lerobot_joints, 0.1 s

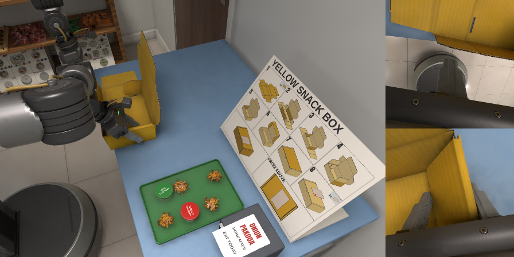R joints 92 11 -114 103 -71 -37 7, 578 -107 830, 55 -5 -83, -9 -100 0, 58. L joints 94 35 -98 122 -70 -8 -7, 468 161 888, 14 -21 -97, -7 -98 21, 0. Torso joints 692. Base. Camera 540 -703 1528, 24 59 -77, 93 -38 0
{"right_j1.pos": 91.5, "right_j2.pos": 10.9, "right_j3.pos": -114.2, "right_j4.pos": 102.9, "right_j5.pos": -70.6, "right_j6.pos": -37.2, "right_j7.pos": 7.4, "right_grip.pos": 53, "left_j1.pos": 93.6, "left_j2.pos": 34.9, "left_j3.pos": -98.4, "left_j4.pos": 122.1, "left_j5.pos": -70.2, "left_j6.pos": -8.0, "left_j7.pos": -7.3, "left_grip.pos": 0, "t1.pos": 692.1, "forward.pos": 0.0, "left.pos": 0.0, "turn_left.pos": 0.0}

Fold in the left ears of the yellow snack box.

{"right_j1.pos": 91.2, "right_j2.pos": 10.9, "right_j3.pos": -114.5, "right_j4.pos": 103.1, "right_j5.pos": -70.3, "right_j6.pos": -38.3, "right_j7.pos": 7.5, "right_grip.pos": 52, "left_j1.pos": 89.5, "left_j2.pos": 33.9, "left_j3.pos": -100.3, "left_j4.pos": 118.0, "left_j5.pos": -67.5, "left_j6.pos": -11.3, "left_j7.pos": -11.5, "left_grip.pos": 0, "t1.pos": 692.5, "forward.pos": 0.0, "left.pos": 0.0, "turn_left.pos": 0.0}
